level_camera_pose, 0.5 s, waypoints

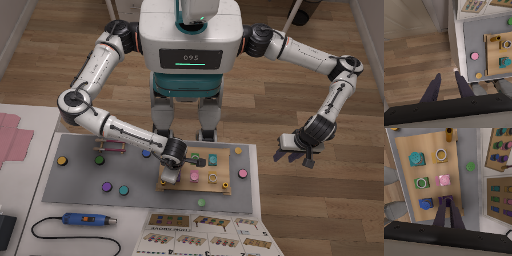R -20 926 248, 0 100 0, -32 0 -95, 13. L 380 858 297, 0 100 0, -100 0 5, 45. Base. Camera 989, 4 90 43, 100 -5 0
R495731312500600500468500405013 L595714324500600500400500505045 B500500500

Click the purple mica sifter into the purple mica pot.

R492722312 L586715329500600500404500527041
